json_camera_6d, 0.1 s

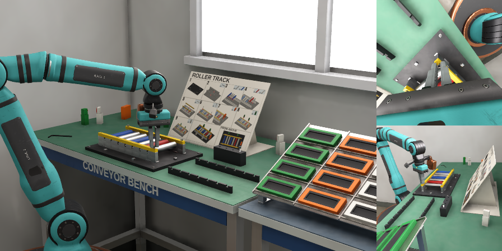R -123 67 2149, 1 97 26, -96 7 -26, 9. Base. Camera 1508, -1 -97 -25
{"arm": {"position": [-0.123, 0.067, 2.149], "rotation": [0.266, 0.246, -0.932, -0.964, 0.073, -0.256], "gripper": 0.009}, "base": [0.000, 0.000, 0.000]}

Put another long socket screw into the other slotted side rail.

{"arm": {"position": [-0.123, 0.067, 2.149], "rotation": [-0.335, 0.244, -0.910, -0.942, -0.079, 0.326], "gripper": 0.000}, "base": [0.000, 0.000, 0.000]}
